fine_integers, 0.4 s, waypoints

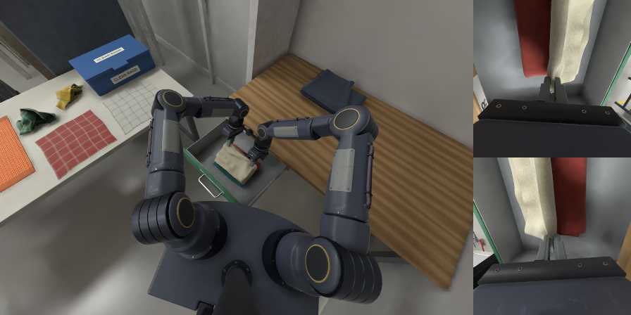R 434 40 781, -25 15 -96, 83 -48 -29, 7. L 517 183 781, -25 15 -96, -83 48 30, 8. Base. Head 15 62. Camera 37 17 1583, 45 12 -88, 26 -97 0
43431,3988,78083,-24907,-14335,2114,740,51717,18324,78112,14825,-25719,-3903,775,0,0,0,2619,10823

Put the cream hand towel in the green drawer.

44655,3281,75483,-26269,-15181,804,412,52942,17617,75512,15338,-26671,-1635,530,-109,0,-1,2596,10807
